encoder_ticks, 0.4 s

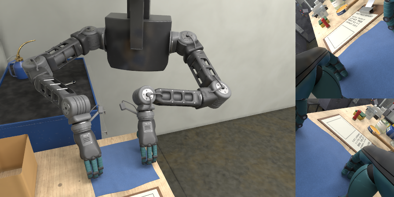R joints 74 35 -81 87 -117 54 -157, 641 -84 915, 1 0 -100, 84 54 1, 47, tips 15 15 124, 21 77 126, 4 77 125, -12 78 122. L joints 59 28 -68 104 28 -95 77, 569 81 915, 1 0 -100, -96 -26 -1, 48, tips 14 -15 124, 21 -77 126, 4 -77 125, -12 -78 122. Torso joints 317. Base. Camera 1151 111 1515, -86 -4 -52, -7 100 4
2894,2443,1129,3036,722,2664,260,47,15,15,124,21,77,126,4,77,125,-12,78,122,2725,2372,1276,3230,2363,968,2928,48,14,-15,124,21,-77,126,4,-77,125,-12,-78,122,317,0,0,2048

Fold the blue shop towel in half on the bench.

2892,2445,1128,3039,719,2661,263,34,15,21,124,21,69,126,4,70,125,-12,70,122,2723,2370,1270,3231,2354,962,2934,35,15,-21,124,21,-70,126,4,-70,125,-12,-70,122,316,0,0,2048
